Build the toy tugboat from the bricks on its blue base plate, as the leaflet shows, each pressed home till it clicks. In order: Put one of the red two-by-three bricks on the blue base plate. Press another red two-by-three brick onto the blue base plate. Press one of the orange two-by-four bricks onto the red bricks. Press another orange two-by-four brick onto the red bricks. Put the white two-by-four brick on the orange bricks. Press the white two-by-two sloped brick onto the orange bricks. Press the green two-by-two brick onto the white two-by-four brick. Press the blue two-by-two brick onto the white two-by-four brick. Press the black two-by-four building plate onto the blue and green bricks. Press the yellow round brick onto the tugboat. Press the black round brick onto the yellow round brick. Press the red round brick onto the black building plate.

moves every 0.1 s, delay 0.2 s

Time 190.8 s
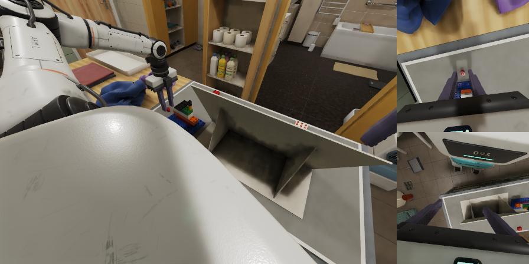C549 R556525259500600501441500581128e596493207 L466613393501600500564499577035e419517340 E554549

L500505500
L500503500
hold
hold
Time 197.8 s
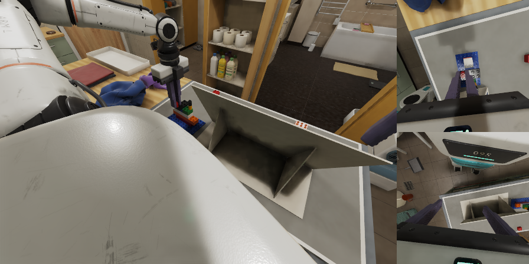C549 R556525259500600501441500581128e596493207 L480593374501600499565500576015e418506335 E554549

hold
hold
L500501500
L500502500
L500503500
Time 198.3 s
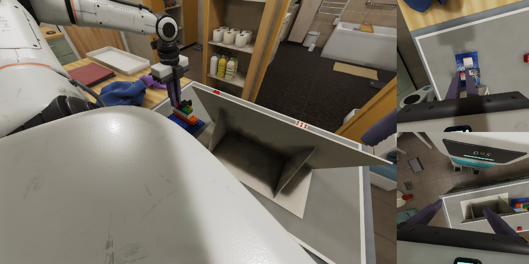C549 R556525259500600501441500581128e596493207 L480593374501600500565500576015e418506335 E554549

L500503500
hold
L500503500
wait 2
L500502500
L500500500500500500520
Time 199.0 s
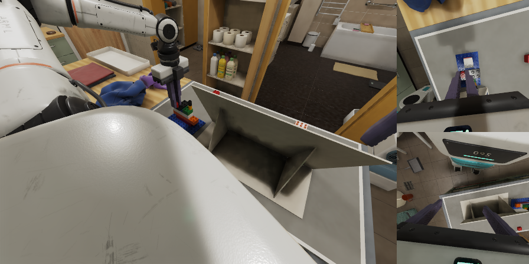C549 R556525259500600501441500581128e596493207 L480594374501600500565500576015e418506335 E554549

hold
hold
hold
hold
hold
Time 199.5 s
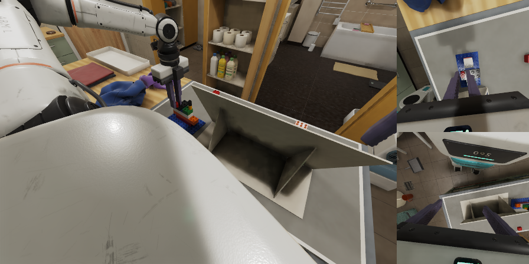C549 R556525259500600501441500581128e596493207 L480594374501600500565500576035e418506335 E554549

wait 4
L500497500
L500493500
L500486500
L499480499500500500540
L496473496500500500540
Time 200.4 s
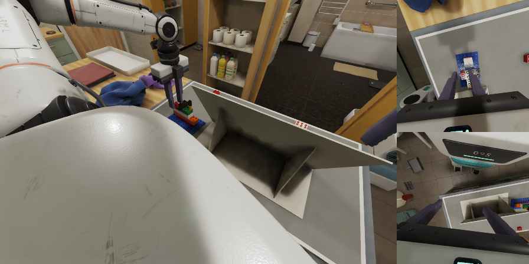C549 R556525259500600501441500581128e596493207 L480592374501600500565500576035e418505334 E554549

L492469492500500500540e494482484
L487470487500500500540
L483473484499500500531
L481475482
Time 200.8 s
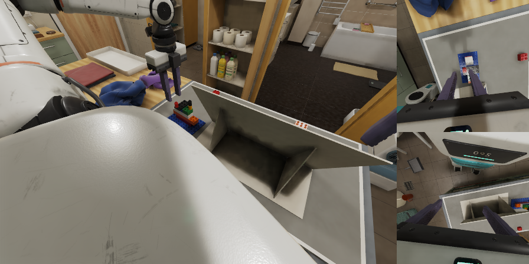C549 R556525259500600501441500581128e596493207 L478581372501600500565499576049e416500330 E554549

L480476481
L480475480
L481476480
L484480483
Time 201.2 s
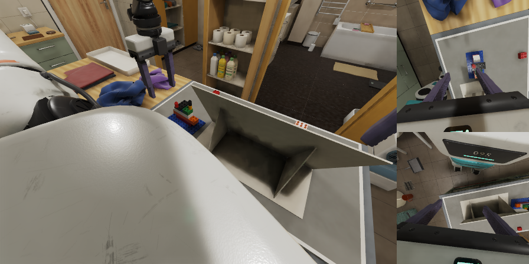C549 R556525259500600501441500581128e596493207 L469568363502600500565499576080e409493316 E554549

L487485488
L491490492e492506492
L494494495
Le497505500
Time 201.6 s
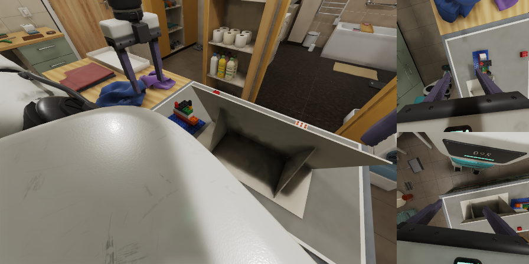C549 R556525259500600501441500581128e596493207 L463560357502600500565499576080e404493308 E554549

L499499499
hold
hold
hold
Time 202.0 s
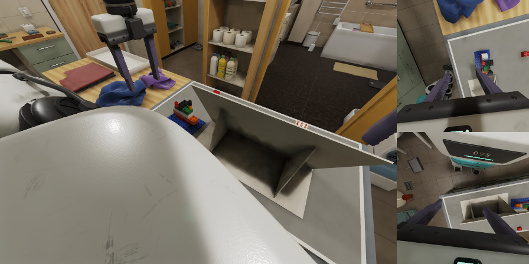C549 R556525259500600501441500581128e596492207 L462559356501600499565500576080e404494308 E554549

hold
hold
hold
hold
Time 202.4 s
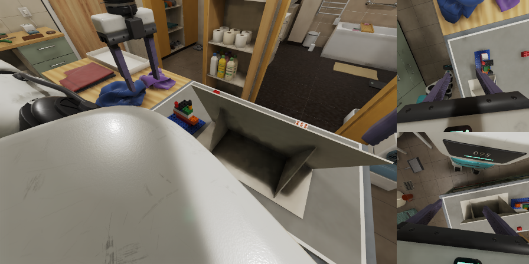C549 R556525259500600501441500581128e596492207 L462559356501600499565500576080e404494308 E554549

hold
hold
hold
hold
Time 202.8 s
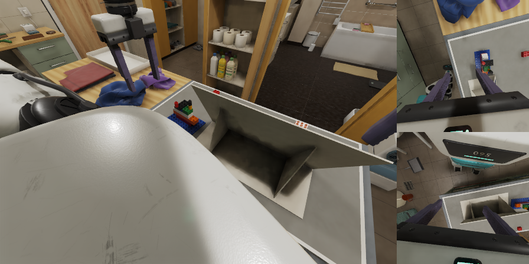C549 R556525259500600501441500581128e596492207 L462559356501600499565500576080e404494308 E554549

done
